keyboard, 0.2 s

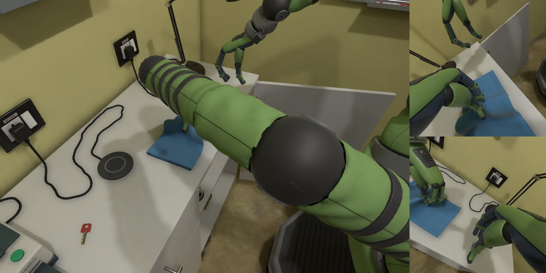R 98 464 722, 7 100 -3, -91 7 41, 40, tips 15 14 147, 23 68 144, 6 68 144. L -56 532 568, -2 100 -5, -40 -6 -92, 3, tips 14 -27 146, 25 -44 143, 7 -45 144. Camera 1379, 0 72 70, 100 0 0

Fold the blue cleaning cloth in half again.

R> x1 L> a1 r18 i1 x3
